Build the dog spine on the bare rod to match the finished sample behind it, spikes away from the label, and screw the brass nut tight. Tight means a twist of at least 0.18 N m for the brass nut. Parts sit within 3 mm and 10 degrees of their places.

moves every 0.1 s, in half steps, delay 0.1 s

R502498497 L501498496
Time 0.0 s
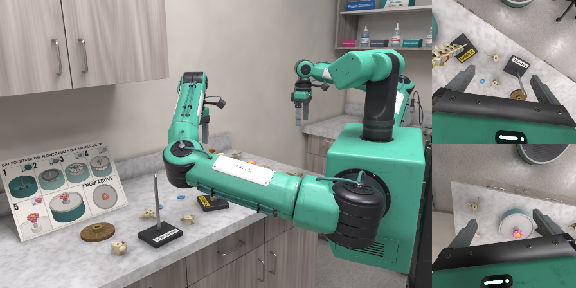C515 R590585624500600500454500411110e681551611 L484587551500600500454500411110e482571466

R502492497 L502494497
R501480496e496482502 L502480497e502482504
R501464496e496464502 L502464497e502466504
R501450496e496452502 L501448496e502454504
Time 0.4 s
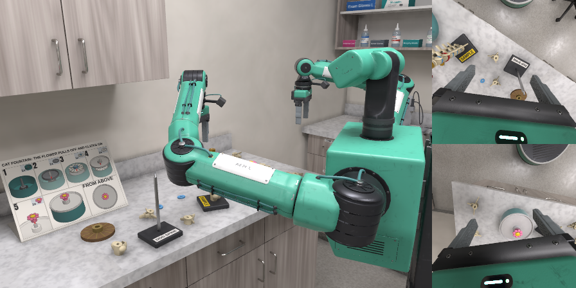C515 R590581624500600500454500411110e681547611 L484583551500600499454500411110e482567466

R502446497e496450502 L501446496e504452505
R502446497e496452502 L501448496e504450505
R502452497e496454502 L501452496e502454504
R501454496e496454502 L500454497e502456504
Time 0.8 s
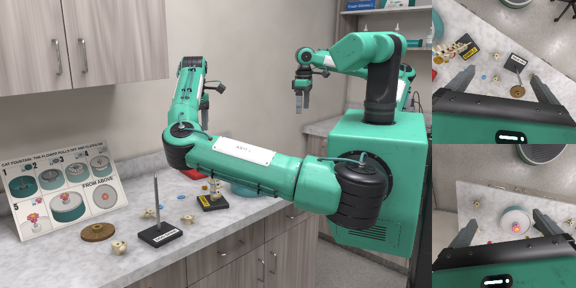C515 R590570624500600500454500411110e680537611 L484573551500600499454499411110e482557466

R501460496e498458503 L501460498e500460503
R501474496e498470506 L502474497e499472502
hold
hold
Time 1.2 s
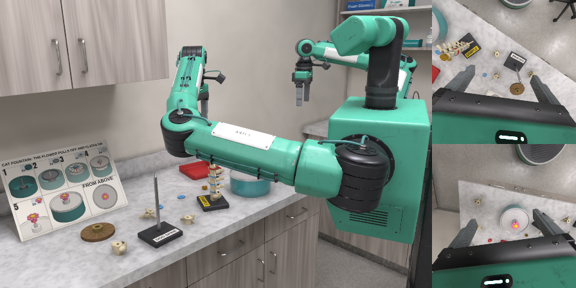C515 R590565623500600500454500411110e681531611 L484567551500600499454500411110e482551466

hold
hold
R502496497
L498500489501498498500
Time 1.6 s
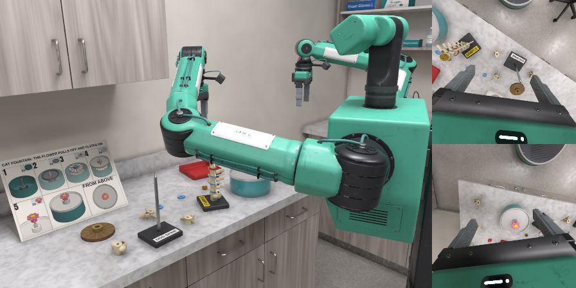C515 R590565624500600500454500411110e681531611 L484567551500600499454500411110e482551466

L489506474502492494500e489494474
L479514459501486488495e480488450
L469520441500478483500e475488433
L465526433503474480494e474492422
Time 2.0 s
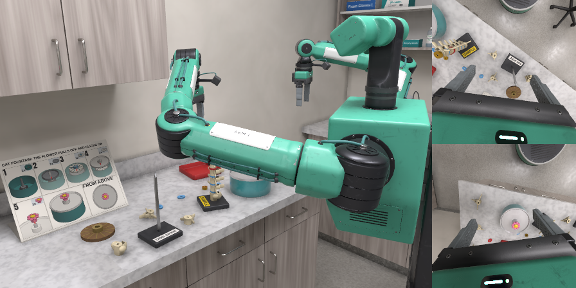C515 R590565624500600500454500411110e681531611 L480570544508600500463503407105e478550456

L465532433504474478500e476496416
L467532437503474477500e480502424
L467536440503474477500
L468542443501474478495
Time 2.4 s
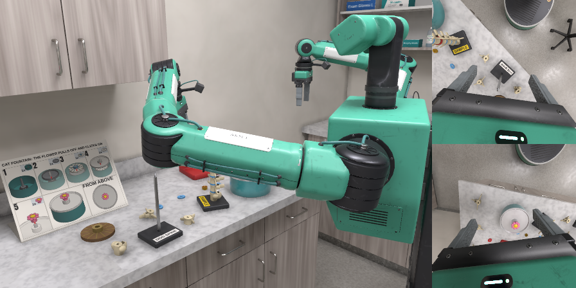C515 R590565624500600500454500411110e681531611 L473578531523597506483510402103e473551439

L468544446501474478500
L470544447501474478497
L471546448503474480500
L471550448503474480500e495540446
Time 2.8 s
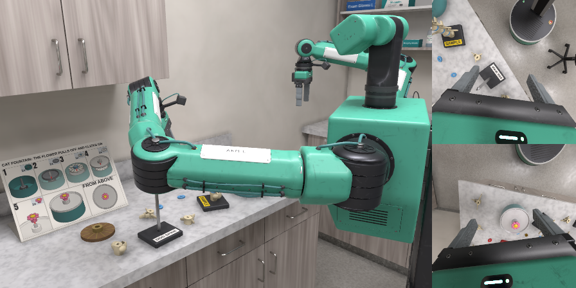C515 R590565624500600500454500411110e681531611 L466588521536592513504512401095e471561427

L471552453503476480500
L468554456503476480495
L469562459503474477500
L470570457501474478500
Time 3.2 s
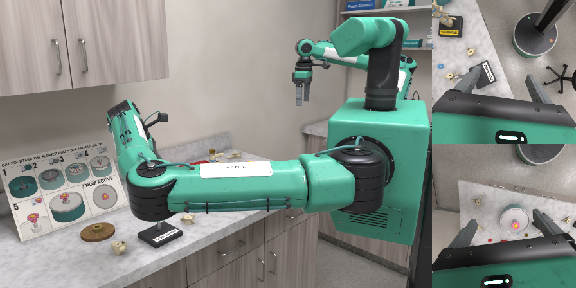C515 R590565624500600500454500411110e681532611 L460600512547586522524512404090e471570415

L471574458503474480500
L472574461503476480495e509542462
L473576462502476481500
L474578465502476481500
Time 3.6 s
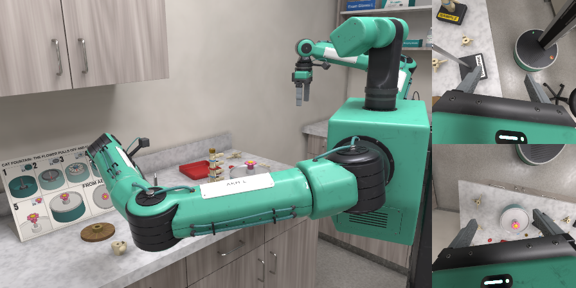C515 R590565624500600500454500411110e681532611 L453616504554578532542508410085e473580407

L473580469502478481500
L474578475502478484495
L478574479502480484500
L485562484502484487500
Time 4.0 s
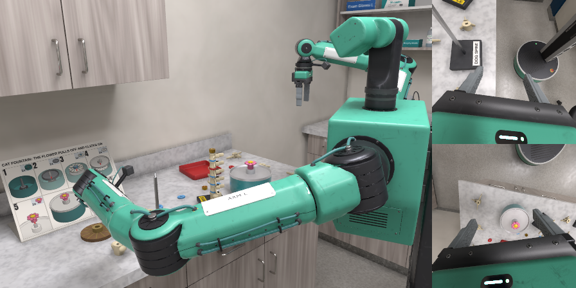C515 R590565624500600500454500411110e680532611 L448633499558570542557502418080e475590403

L490546487502488491500
L495526494501492496500
L498512496
L501502498500500500503
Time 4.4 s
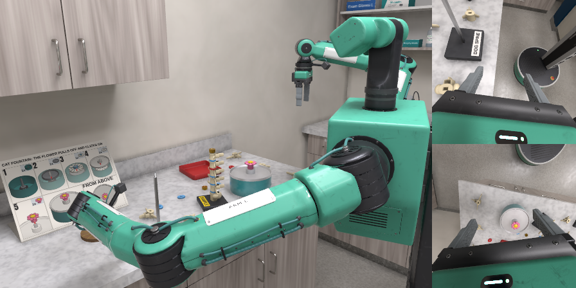C515 R590565623500600500454500411110e680532611 L446640497559567546562500421080e476594403

hold
L502498497500500500495
hold
hold
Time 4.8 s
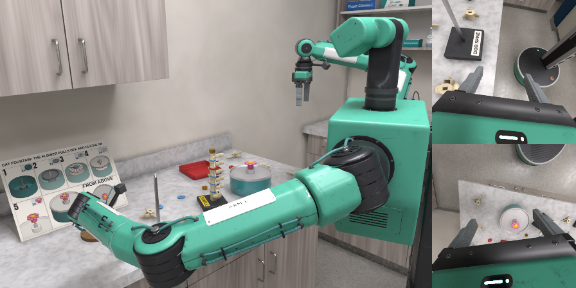C515 R590565624500600500454500411110e680532611 L446640497559567546562500421079e476594402

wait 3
L502496497
hold
L502496497
hold
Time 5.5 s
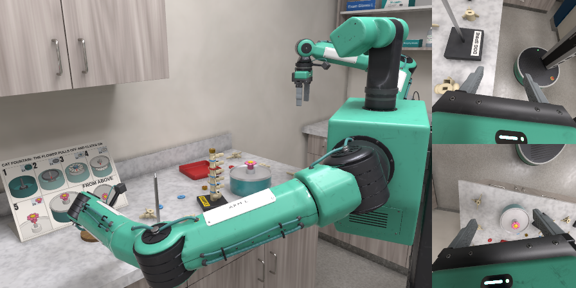C515 R590565624500600500454500411110e680532611 L446639497559567546562500421079e476594402

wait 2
B505496502
B515489507
B527480512
B536473517
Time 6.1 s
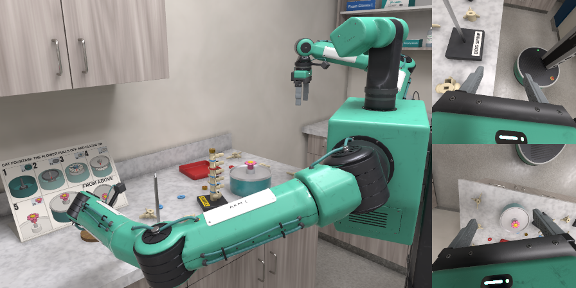C515 R587564626500600501456500410110e674532619 L444639498558567547563501422079e474594406

B544467520
B549464522
B551463523
B548465522
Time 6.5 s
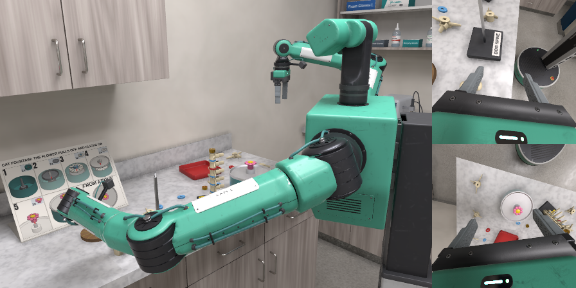C515 R566565647500600500461500408110e654532644 L432640510555567550567500426079e467594420

B544468520
B537472517
B528479513
B517487508
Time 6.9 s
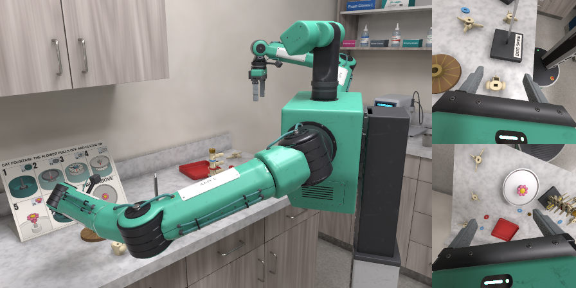C515 R546565663500600500466500406110e637532663 L420640519552567553571500430079e462594429

hold
hold
hold
hold
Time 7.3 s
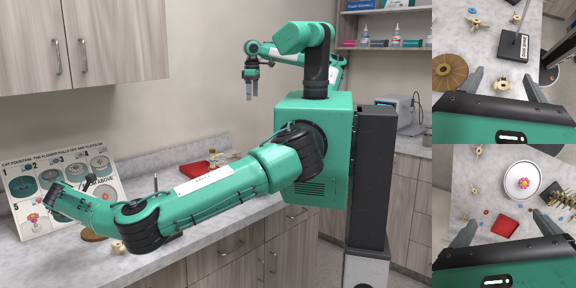C515 R544564665500600500467500406110e635532665 L418639520552567554572500431079e461594430

hold
hold
hold
hold
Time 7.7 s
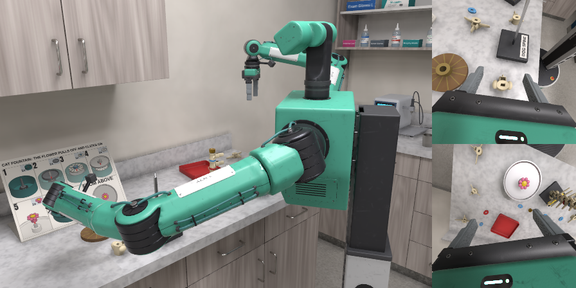C515 R543565666500600500467500406110e634532665 L418640521552567554572500430079e461594431

hold
hold
L504512498500498500503
L506526499500496500500
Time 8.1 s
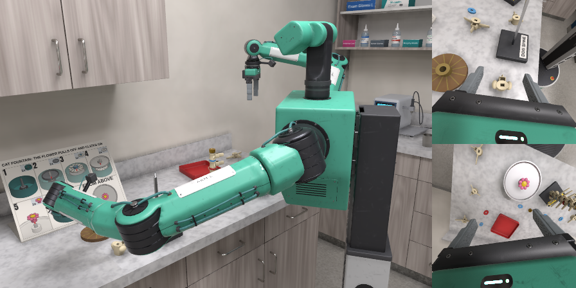C515 R543565665500600500467500406110e635532665 L418639520552567554572500431079e461594430

L510540497500492500494
L510548497500492500500
L508554496500492500500
L504556498
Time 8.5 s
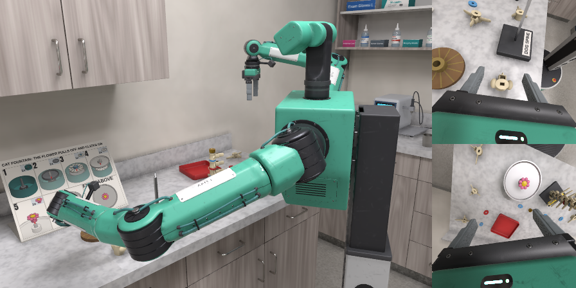C515 R543565665500600500467500406110e634532665 L420649520549567556575500434076e463599429

L501552496
L500546497
L501536498
L501524498
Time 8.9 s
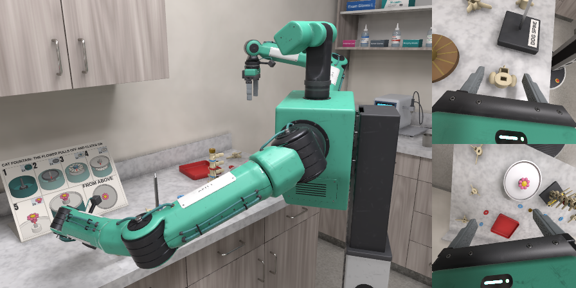C515 R543565665500600500467500406110e634532665 L420660520549567557576500435076e464603431

hold
hold
hold
L501498498500500500494
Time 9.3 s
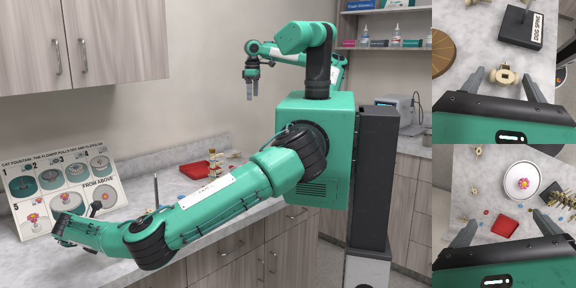C515 R543565665500600500467500406110e634532665 L420662520548567557576500435076e464604431

hold
L501500498500500500494
L502500497500500500494
L504498498
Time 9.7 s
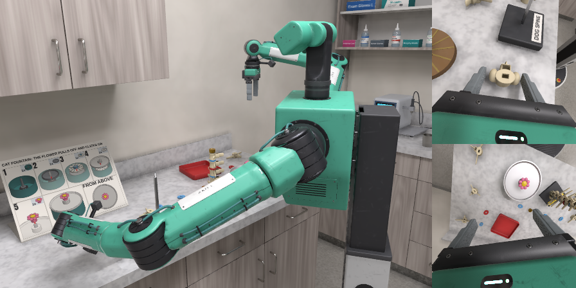C515 R543565665500600500467500406110e634532665 L419662520548567557576500435064e464604432

L503498500500500500494
L501498498
L501498498500500500494
hold
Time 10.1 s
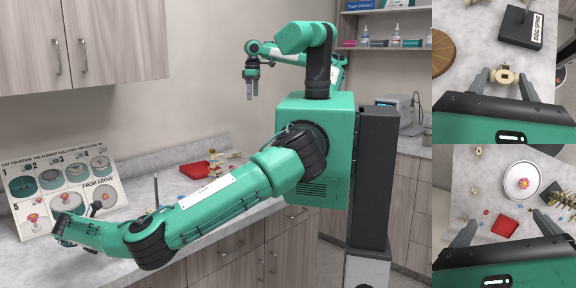C515 R543565665500600500467500406110e634532665 L420662520549567557576500435058e464604432

L501498498500500500494
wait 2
L501476498e496484495
L503452500
L504424498
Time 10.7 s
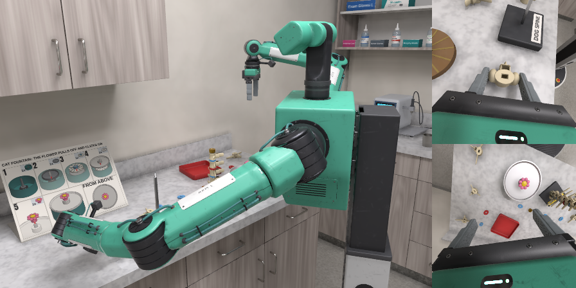C515 R543565665500600500467500406110e634532665 L419659520548567557576499435058e463601430

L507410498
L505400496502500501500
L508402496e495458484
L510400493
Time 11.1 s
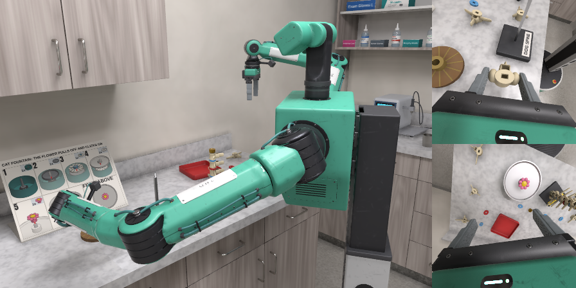C515 R543565665500600500467500406110e634532665 L420643520548567557576500435058e463596426

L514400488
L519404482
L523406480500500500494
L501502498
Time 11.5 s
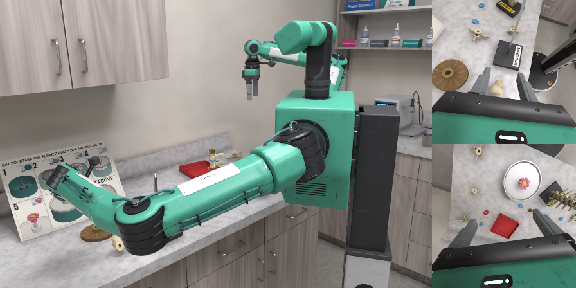C515 R543565665500600500467500406110e634532665 L423620517548567557576500435052e464586419

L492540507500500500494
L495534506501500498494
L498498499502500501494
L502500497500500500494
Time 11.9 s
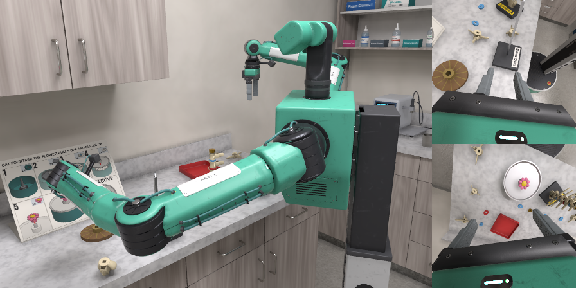C515 R543565666500600500467500406110e634532665 L422623518548567557577500436037e463588421

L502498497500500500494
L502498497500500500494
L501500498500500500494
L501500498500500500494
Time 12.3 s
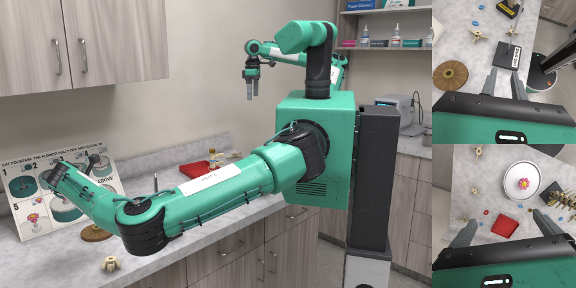C515 R543565665500600500467500406110e634532665 L423623518548567557576500436025e463588421

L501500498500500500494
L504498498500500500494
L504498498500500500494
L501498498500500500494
